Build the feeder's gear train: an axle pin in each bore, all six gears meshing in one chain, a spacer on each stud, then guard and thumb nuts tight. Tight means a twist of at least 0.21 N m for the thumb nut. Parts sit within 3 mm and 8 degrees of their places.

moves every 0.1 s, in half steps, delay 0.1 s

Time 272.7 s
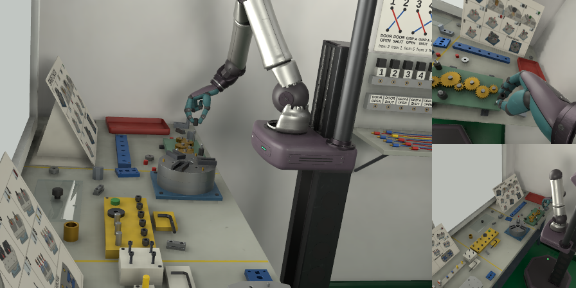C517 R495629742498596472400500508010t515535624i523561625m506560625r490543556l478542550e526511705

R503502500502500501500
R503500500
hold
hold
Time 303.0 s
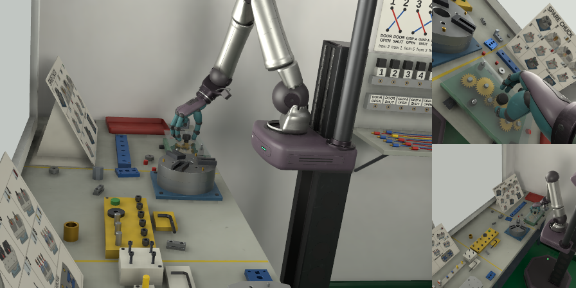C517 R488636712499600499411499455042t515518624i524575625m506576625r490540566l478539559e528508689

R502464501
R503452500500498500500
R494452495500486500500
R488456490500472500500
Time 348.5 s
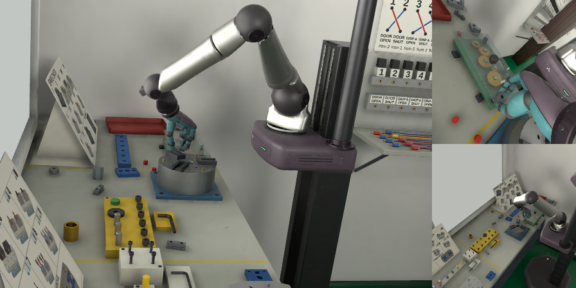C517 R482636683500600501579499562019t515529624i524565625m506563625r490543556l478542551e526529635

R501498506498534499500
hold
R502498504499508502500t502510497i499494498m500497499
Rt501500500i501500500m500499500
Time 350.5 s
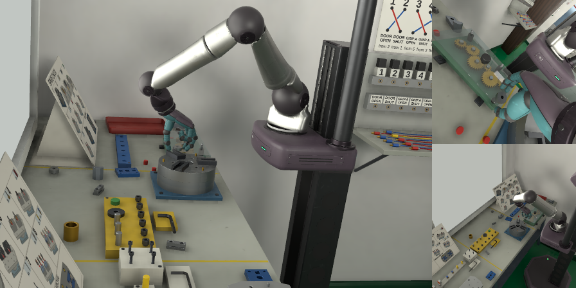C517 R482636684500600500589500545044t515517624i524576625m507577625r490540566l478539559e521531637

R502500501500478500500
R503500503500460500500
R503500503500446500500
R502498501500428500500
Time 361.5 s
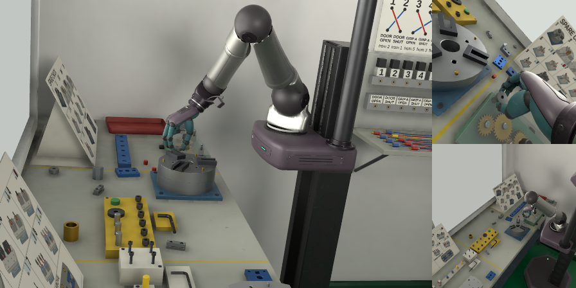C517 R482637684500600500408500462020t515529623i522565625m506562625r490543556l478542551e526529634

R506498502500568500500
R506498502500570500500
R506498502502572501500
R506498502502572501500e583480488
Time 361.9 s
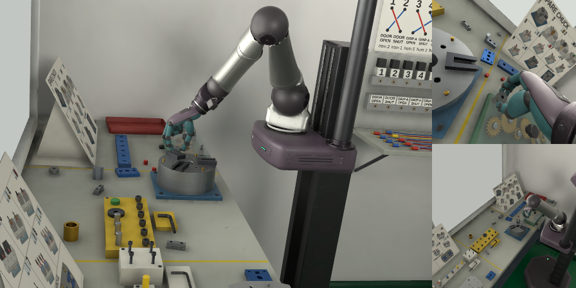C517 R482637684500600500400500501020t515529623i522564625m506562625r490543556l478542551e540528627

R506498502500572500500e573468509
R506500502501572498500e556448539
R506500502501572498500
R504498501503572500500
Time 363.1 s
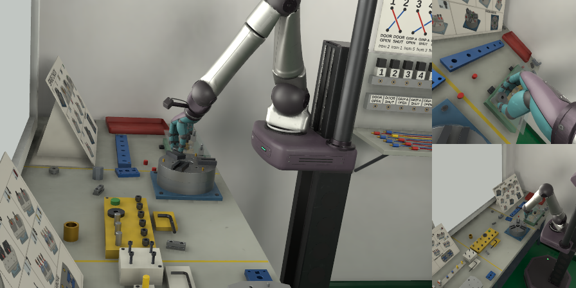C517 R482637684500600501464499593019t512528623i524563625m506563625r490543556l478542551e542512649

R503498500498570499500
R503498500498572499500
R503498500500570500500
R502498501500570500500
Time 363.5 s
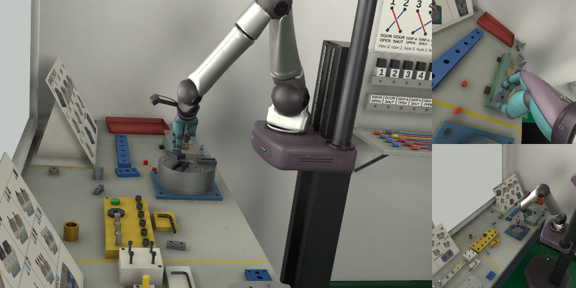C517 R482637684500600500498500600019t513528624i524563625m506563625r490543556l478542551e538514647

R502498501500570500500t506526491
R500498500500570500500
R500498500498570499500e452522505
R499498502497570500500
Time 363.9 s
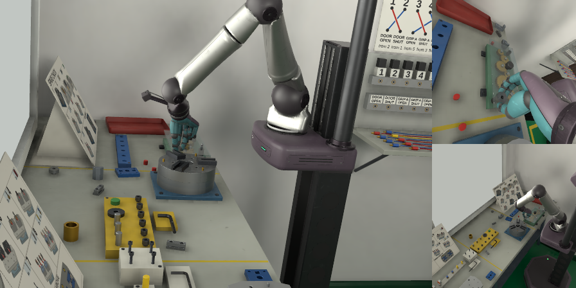C517 R482637684500600501542499591019t514528624i524563625m506562625r490543556l478542551e529519645

R499498502499570502500
R499498502500570500500
R499498502500564500500
R499498502500558500500
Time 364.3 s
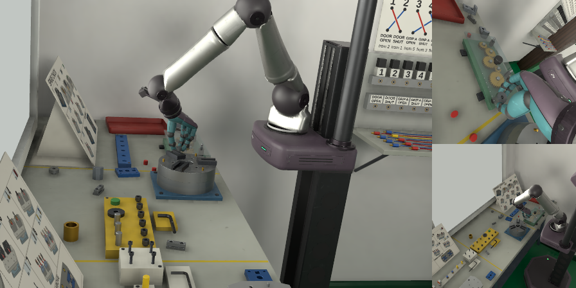C517 R482637684500600501570499571019t514528624i524563625m506562625r490543556l478542551e524522646

R500498503499544502500
R500498503499534502500t506526490i497483493
hold
R500498503500510500500
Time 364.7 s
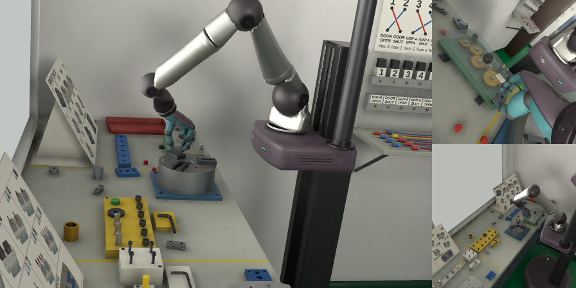C517 R482637684500600500588500548019t514528624i524563625m506562625r490543556l478542551e519524648

R500498503500504500500
hold
hold
Rt504520494i497487496m500492497
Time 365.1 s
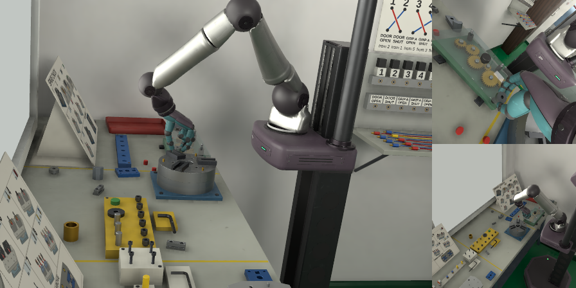C517 R482637684500600500589499545019t514528624i524564625m506562625r490543556l478542551e519524648

Rt501507499i499495499m500497499
Rt500499500i500501500m500501500
Rt500497500i501503500m500503500
Rt500495500i500505500m500505500
Rt501489500i500512500m500514500r500498503l501498502
Rt501491500i499510500m500513499r500497504l501497503
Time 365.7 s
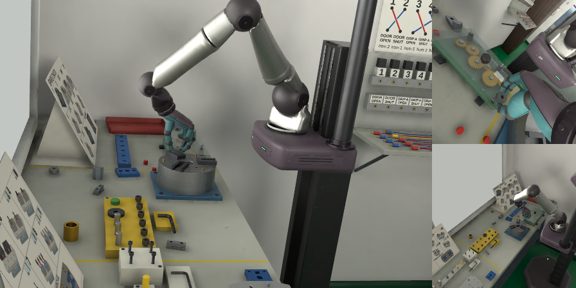C517 R482637684500600500589500545028t514524624i525568625m506567626r490543556l478542551e519524648

Rt501495500i499506500m500508500r500498506l500498506
Rm500501500l500499504
Rr500500503
Rr500500502l500500502
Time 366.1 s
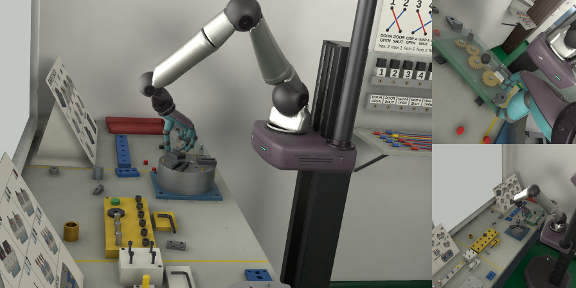C517 R482637684500600500589500545044t515517624i524576625m506577625r490540562l478539556e519524648

Rr500500502
R502500501500498500500r500500502
R502498501500490500500r500500502l501500502
R502498501500478500500r500500502
R502498501500460500500
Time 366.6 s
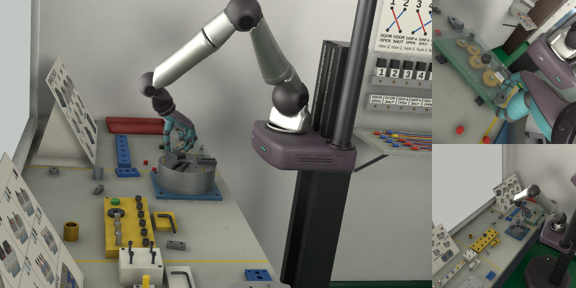C517 R482637684500600500588499547044t515517624i524576625m506576625r490540565l479539559e519524648

R503500503500446500500
R503500503500428500500
R503498503500412500500
R503498503500396500500
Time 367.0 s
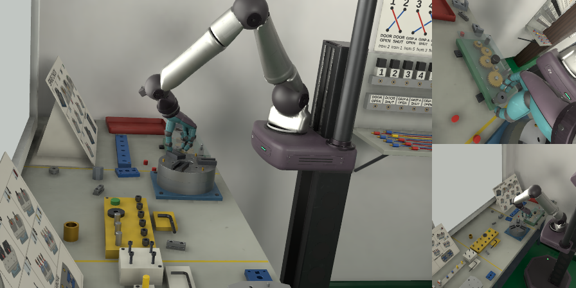C517 R482637684500600500569500572044t515517624i524576625m506576625r490540566l479539560e523522646

R503498503500382500500
R503498503500376500500e574456514
R502498501500372500500e573456521
R502500501500372500500
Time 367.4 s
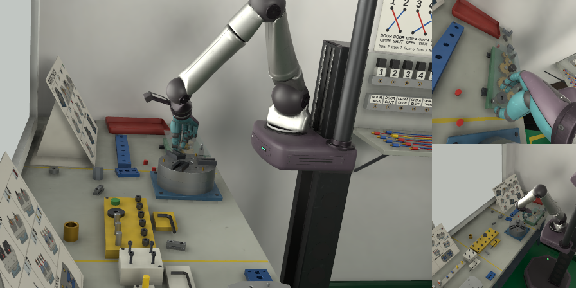C517 R482636684500600500512500599044t515517624i524576625m506576625r490540566l479539560e534516646

R502500501500372500500
R504500501500376500500
R504500501500384500500
R507504501498392499500
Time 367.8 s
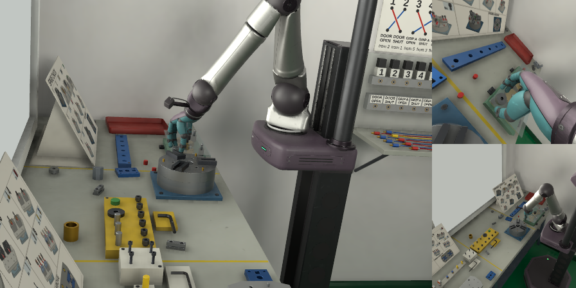C517 R482636684500600501444499583044t515517624i524576625m506576625r490540566l479539560e544511649

R508504499498400499500e532584363
R508500499498404499500e506596370
R503494500499396502500e463588407
R497494503497386503500e412570456
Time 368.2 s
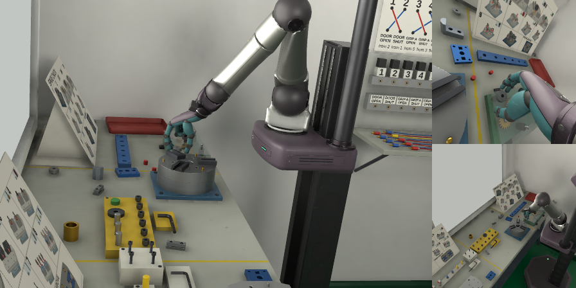C517 R483637684502600500408501540043t515517624i524576625m506576625r490540566l479539560e550519634

R496494505497378503500m501501500e376546506
R498496506497374503500e359528545
R498496506497372503500e360520569
R499498507497370503500e372520576
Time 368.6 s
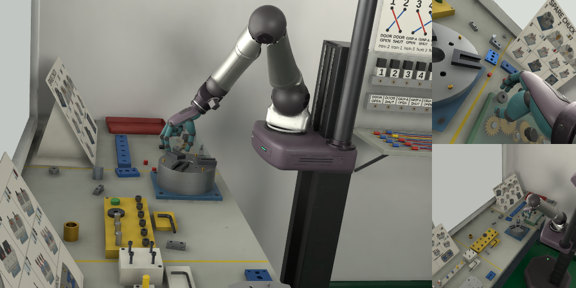C517 R483637684501600501403501474044t515517624i524576625m507577625r490540566l479539560e534528630

R499498507497370500500e389522574
R499498507497370500500e405526564
R499498507497372500500e423528553
R501498506497372500500e437530539
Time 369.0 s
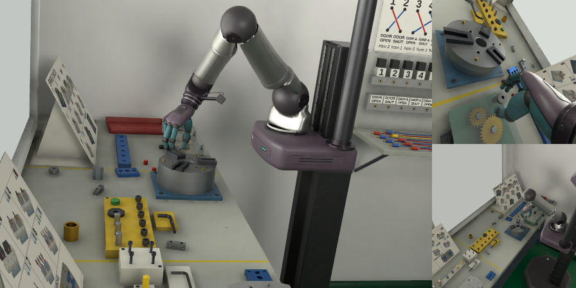C517 R482637684500600501453501412044t515517624i524576625m507577625r490540566l479539560e513533643

R499498504498372499500e450532526
R499498504498370499500e461532512
R499498504498370499500e474530500
R500500503498372499500
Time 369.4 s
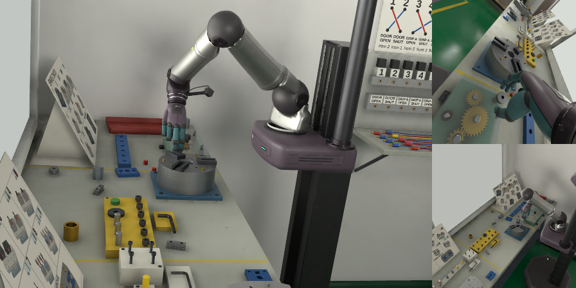C517 R482637684499600501514501401044t515517624i524576625m507577625r490540566l479539560e508536646

R499498502498372499500
R500500500500372497500
R500498500501372498500
R501500498500372500500e531516447
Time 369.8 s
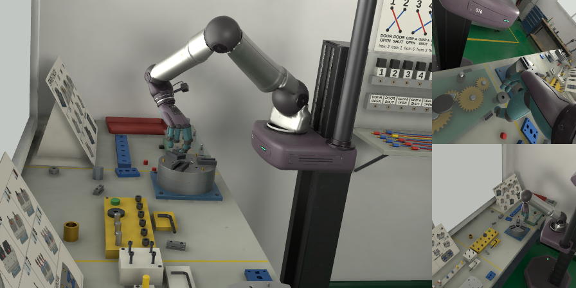C517 R482637684500600500576500435044t515517624i524576625m507577625r490540566l479539560e507540643

R500498500500378500500e540516439
R500498500500388500500
R500498500501402498500
R502498501501416498500
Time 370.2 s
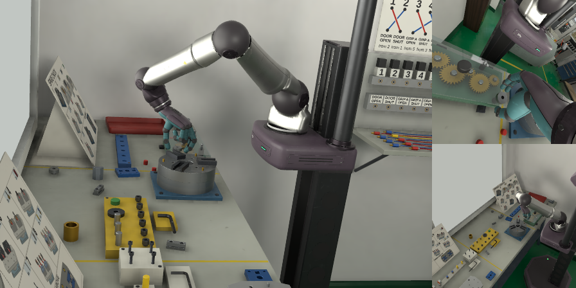C517 R482637684500600500600500503044t515517624i524576625m507577625r490540566l479539560e514541633

R502500501501434498500
R502500501500450500500
R502500501500468500500
R502500501
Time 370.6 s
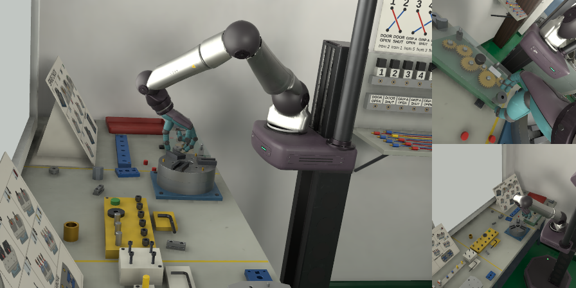C517 R482637684500600500594500535044t515517624i524576625m507577625r490540566l479539560e520540630

hold
R502500501
hold
Rt500505500i500495500m500495500
hold
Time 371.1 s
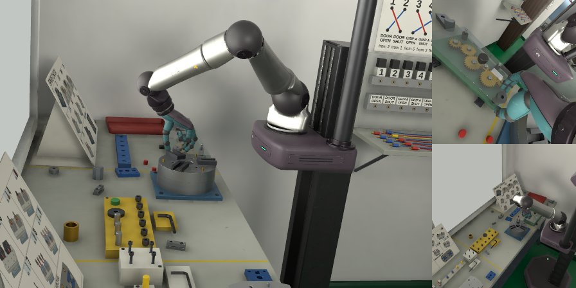C517 R482637684500600500593499537044t515518624i524576625m507577625r490540566l479539560e520540629

Ri500495500
Rt500499500i500499500m499500500
Rt500507499i500496499m499497499r500500499l500500499
Rt500499500i500499500m499500500r500500499l499500500
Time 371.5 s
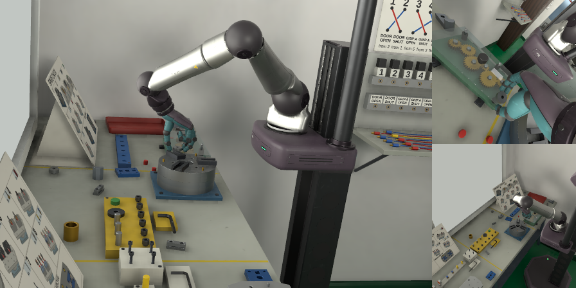C517 R482637684500600500593500537035t515521624i524571625m506572625r490540566l479539560e520540629

Rt500507499i500496499m500496499l500500499
Rt500500501i500500501m500500501r500500501l500500501
Rt500508499i500497500m500497500r500500499l500500499
Rt500497501i500497501m500497501r500500501l500500501
Ri500495500m500496500
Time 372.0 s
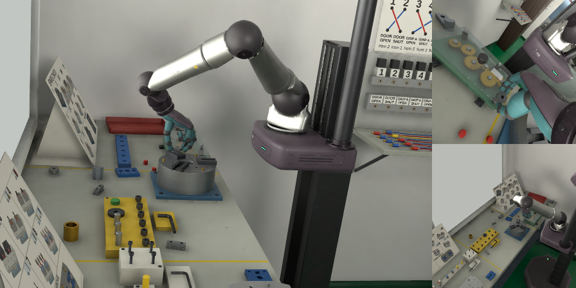C517 R482637684500600500593500537028t515526624i524568625m506570625r490540566l479539560e520540629

Ri500499500m500496500
Ri500501500m500495500
Rm500495500
Rt500504500i500498500m500499500l500500499
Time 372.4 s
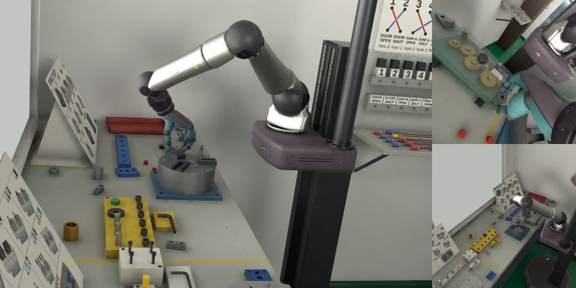C517 R482637684500600500593499537027t515523625i524567626m506565625r490540566l479539560e520540629

Rt501515497i499492498m500495498r500500498l500500498
Rt502526492i498486496m500490495r500500497l501500497
hold
Rt502520494m500489496r500500497l501501497
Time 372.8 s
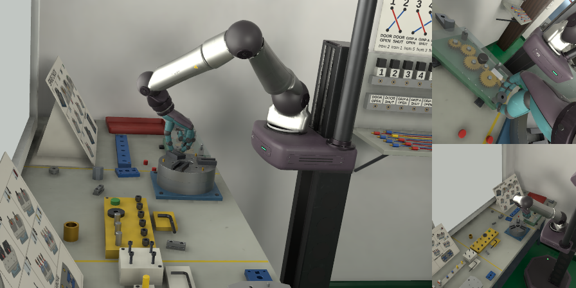C517 R482637684501600500593499537021t515528624i524565625m506564625r490540564l479539557e520540629

Ri498487496r500500497
Rl500500498
R502500504500506500500r500500497l500500498
R500500503500514500500
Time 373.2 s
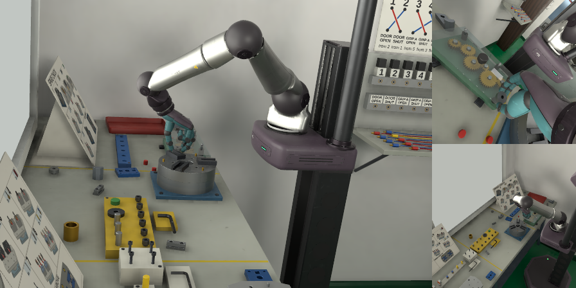C517 R482637684501600500593499537021t515528624i524564625m506563625r490540561l479540555e520540629

R500500503500526500500r500501497l500501498
R500500503500538500500t504523493i498487496m499489495r500501497l500501498
R500500503499550502500t504525491i498485495m499487494l500501498
R500500503499560502500t504528490i498484495m499486494r500501498
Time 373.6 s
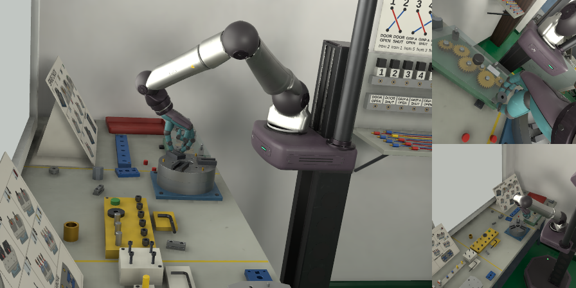C517 R482637684501600500597499523021t515528624i524564625m506563625r490541558l479541553e518540631

R500498503500566500500l500501499
R501498506500570500500r499501499
R501498506500572500500r499501499l500501499
R501498506499572502500
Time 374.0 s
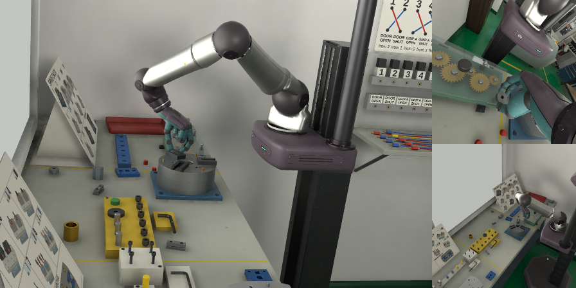C517 R482637684500600500598500482020t514528624i524564626m505563625r490542556l478542551e511542636

R501498506499572502500e474506525
R501498506499572502500
R501500506500572500500t506528489r500501500
R501498506500572500500
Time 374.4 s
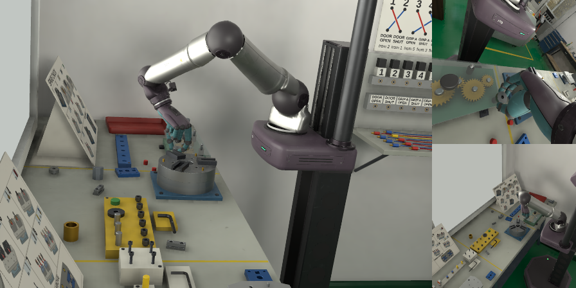C517 R482637684500600500584500445020t514528624i524564626m505563625r490542556l478542551e507542640

R501498506500572500500
R502498507500572500500
R503500505500572500500i497483494
R503500505500572500500
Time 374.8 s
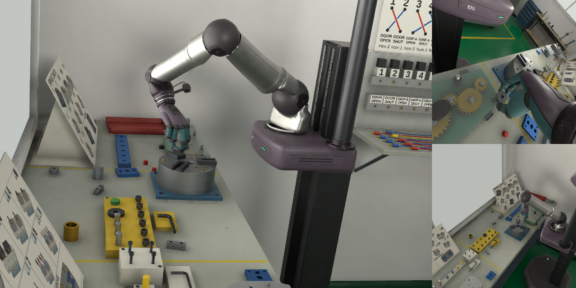C517 R481637684501600500556500417020t515529624i525564626m505563625r490543556l478542551e506541643

R503500505500572500500e500492510
R503500505500572500500e503492505
R505498507502572501500e506490502
R505498507502572501500e510486500
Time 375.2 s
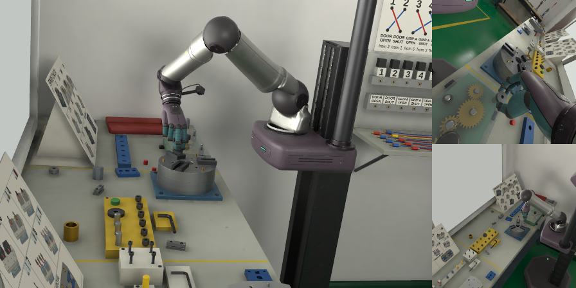C517 R481637684501600500524500403020t515529624i525564626m505563625r490543556l478542551e506540645

R505498507502572501500e513484497
R503500505500572500500e517484496
R505500504500572500500e520484491
R505498504500572500500e524484486
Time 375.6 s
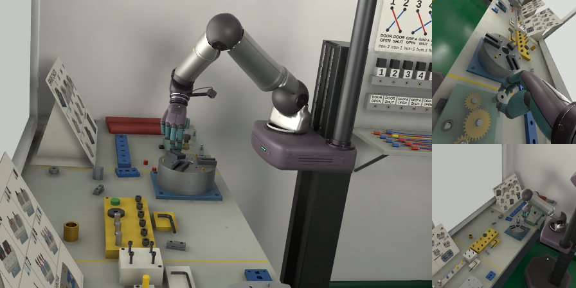C517 R482637684500600500485500401020t515529624i525564626m505563625r490543556l478542551e507538644

R505498504502572501500
R506498505502572501500
R507498504502572501500
R507498504500572500500
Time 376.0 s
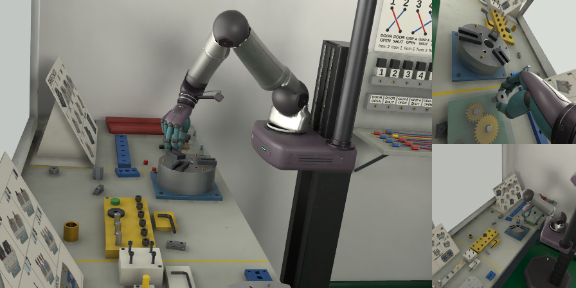C517 R482637684500600500448500415020t516529624i525565626m505563625r490543556l478542551e511535642

R506498502500566500500e542490468
R506498502500560500500e542494465
R506498502500548500500
R506498502500538500500
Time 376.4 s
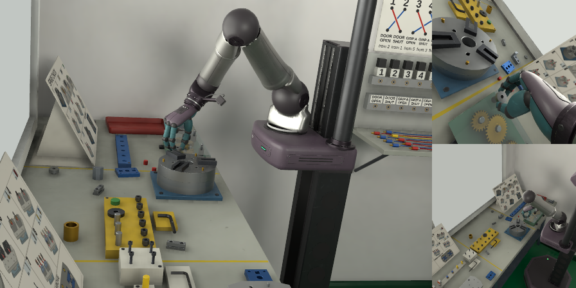C517 R482637685500600500419500441020t516529624i525565626m505563625r490543556l478542551e519533637

R506498502500524500500
hold
Rt504527490i496482493
hold
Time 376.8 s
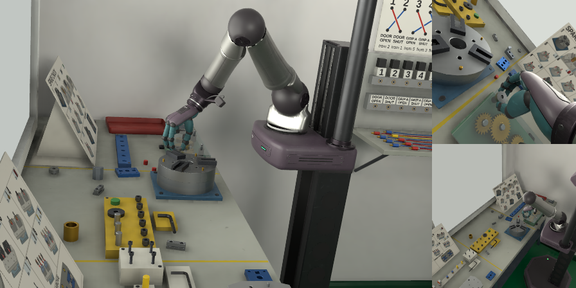C517 R482637685500600500414499450020t515529624i524565626m505563625r490543556l478542551e522532635

hold
R505498504501508498500
R506498502501518498500
R506498502500530500500
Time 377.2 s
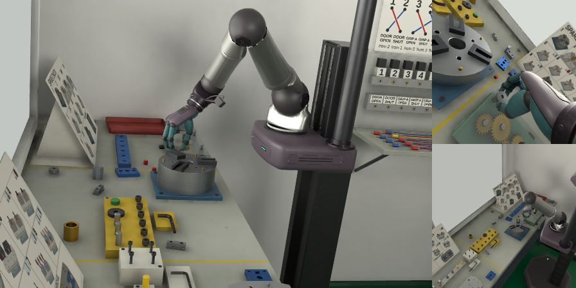C517 R482637685500600500413500451020t516529624i523565626m505563625r490543556l478542551e522532635

R506498502500540500500
R506498502500552500500e559500463
R504498501501562498500e574500455
R504498501500568500500e585500454
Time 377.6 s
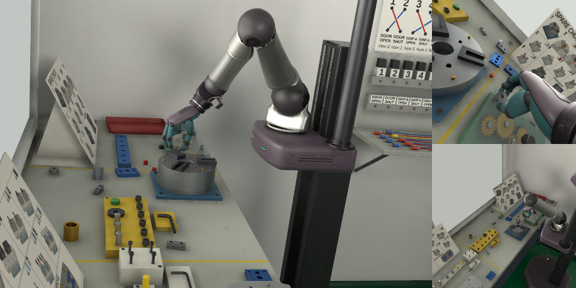C517 R482637684500600500404500472020t516529624i523565626m505563625r490543556l478542551e527531631

R504498501500572500500e587494460
R506498502502572501500e588488472
R506498502502572501500e584478486
R506498502501572498500e576464508
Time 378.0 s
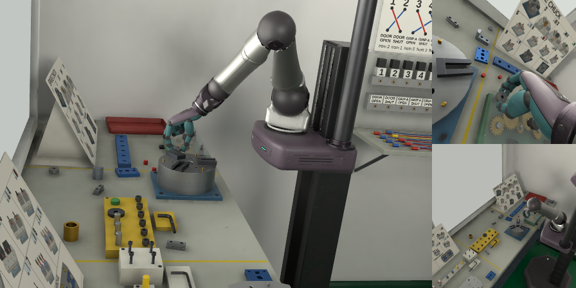C517 R482637684500600500401500511020t515529624i523565626m505563625r490543556l478542551e540531625

R506500502501572498500e559442541
R506500502501574498500
R504500501502572501500
R503498503502572501500
